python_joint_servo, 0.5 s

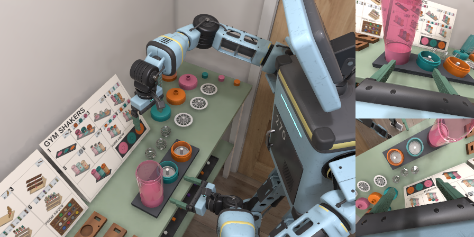R joints 112 32 -100 82 -78 89 95, 522 -189 254, 0 0 -100, 72 69 0, 106. L joints 74 27 -121 110 -39 -61 -65, 428 -2 51, 79 -57 -22, -58 -81 0, 96. Torso joints 515. Base. Camera 500 602 1106, -7 -67 -74, -99 11 0
right.servo_j([1.948, 0.554, -1.743, 1.429, -1.369, 1.554, 1.661])
right.gripper.move(0.106)
left.servo_j([1.296, 0.469, -2.114, 1.918, -0.689, -1.063, -1.133])
left.gripper.move(0.096)
torso.move(0.515)
base.move(0.000, 0.000, 0.000)

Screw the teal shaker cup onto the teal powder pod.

right.servo_j([1.905, 0.862, -1.748, 1.488, -1.448, 1.552, 0.546])
left.servo_j([1.351, 0.461, -2.157, 1.874, -0.842, -0.823, -1.019])
